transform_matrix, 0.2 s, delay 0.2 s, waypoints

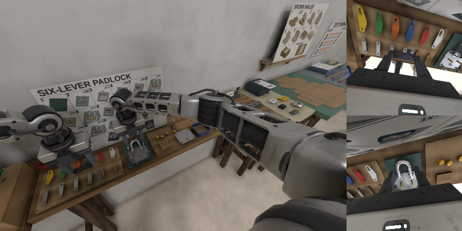R 517 -37 44, 0 0 -100, 7 -100 0, 51. L 458 148 72, 0 0 -100, 6 -100 0, 57. Base. Camera 117 -36 488, 70 -32 -64, -42 -91 0
right matrix: 0.998 0.066 0.001 0.517 0.066 -0.998 0.002 -0.037 0.001 -0.002 -1.000 0.044; gripper: 0.051
left matrix: 0.998 0.060 -0.001 0.458 0.060 -0.998 0.001 0.148 -0.001 -0.001 -1.000 0.072; gripper: 0.057
base: 0.000 0.000 0.000

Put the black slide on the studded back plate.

right matrix: 0.998 0.066 0.001 0.514 0.066 -0.998 0.003 -0.090 0.001 -0.003 -1.000 0.084; gripper: 0.091
left matrix: 0.998 0.062 -0.001 0.460 0.062 -0.998 0.002 0.081 -0.001 -0.002 -1.000 0.072; gripper: 0.052
base: 0.000 0.000 0.001
